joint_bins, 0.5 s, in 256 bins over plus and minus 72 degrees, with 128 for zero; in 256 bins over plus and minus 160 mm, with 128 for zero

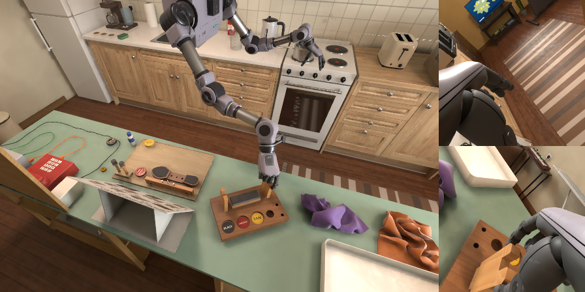R joints 35 12 50 -23 -63 53, 619 -483 144, -5 -6 -100, 60 -80 2, 34, tips 14 13 124, 23 79 126, 5 45 63, -12 43 56, -28 41 51. L joints 24 25 91 25 -78 0, 592 425 256, 0 0 -100, -100 0 0, 96, tips 15 12 123, 26 -105 124, 5 -106 125, -16 -106 122, -40 -102 103. Torso joints 757. Base. Camera 682 -1029 892, -33 61 -72, 89 46 -1

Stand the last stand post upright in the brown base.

129 128 122 126 132 130 51 128 128 128 128 128 128 128 128 128 128 128 127 128 128 128 128 128 128 128 128 128 255 128 128 128 128 128 128 128 128 128 128 128 128 128 128 128 128 128 128 128
